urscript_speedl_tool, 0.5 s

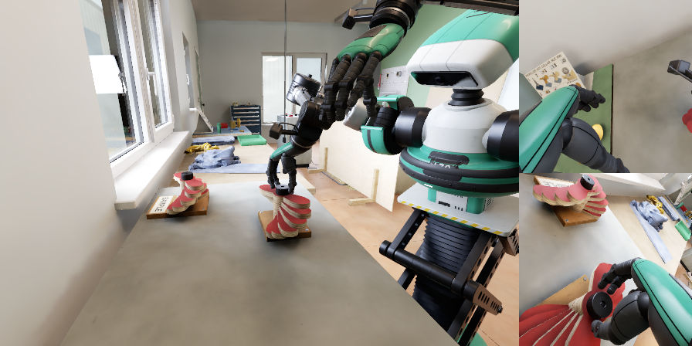R 57 239 661, 1 100 1, -56 0 83, 46, tips 11 15 124, 26 75 125, 6 76 125, -10 42 58, -22 41 52. L 155 29 443, 0 100 0, 84 0 55, 96, tips 15 12 123, 21 -106 124, 4 -106 125, -13 -107 122, -28 -104 102. Base. Camera 362, -1 29 96, 100 2 0

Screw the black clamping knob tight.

speedl(in_tool([-0.001, 0.000, -0.078, 0.00, 0.00, -0.20]), a=5) # right
rq_move(61) # right
set_thumb([0.003, -0.020, 0.001]) # right
set_index([-0.003, 0.026, 0.000]) # right
set_middle([0.000, 0.026, 0.000]) # right
set_ring([0.000, -0.001, 0.010]) # right
set_little([0.000, -0.002, 0.010]) # right
speedl(in_tool([0.000, 0.000, 0.000, 0.00, 0.00, 0.00]), a=5) # left
rq_move(0) # left
set_thumb([0.000, 0.000, 0.000]) # left
set_index([0.000, 0.000, 0.000]) # left
set_middle([0.000, 0.000, 0.000]) # left
set_ring([0.000, 0.000, 0.000]) # left
set_little([0.000, 0.000, 0.000]) # left
set_base([0.000, 0.000, 0.000])
